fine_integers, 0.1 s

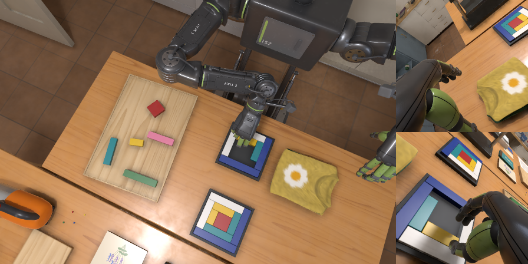R 405 18 66, 5 0 -100, 100 -2 5, 33, tips 15 23 124, 23 70 125, 6 71 126, -10 40 66, -21 39 59. L 384 329 291, 0 0 -100, -100 0 0, 96, tips 15 12 123, 21 -106 124, 4 -106 125, -13 -107 122, -28 -104 102. Base. Camera 692 -32 1014, -24 -12 -96, -41 91 -1
40497,1784,6640,22129,21755,586,3294,1524,2269,12420,2327,7036,12493,648,7088,12556,-971,4018,6565,-2132,3917,5928,38378,32935,29120,22211,-22189,9,9600,1503,1196,12309,2111,-10564,12424,395,-10618,12530,-1256,-10691,12154,-2815,-10438,10222,0,0,0

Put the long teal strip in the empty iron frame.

41760,-339,7598,22773,21060,553,3258,1526,2227,12438,2323,7030,12495,650,7070,12550,-971,4024,6516,-2152,3934,5875,38379,32927,29126,22219,-22198,1,9600,1502,1196,12309,2111,-10564,12424,395,-10618,12530,-1256,-10691,12154,-2815,-10438,10222,1,1,0
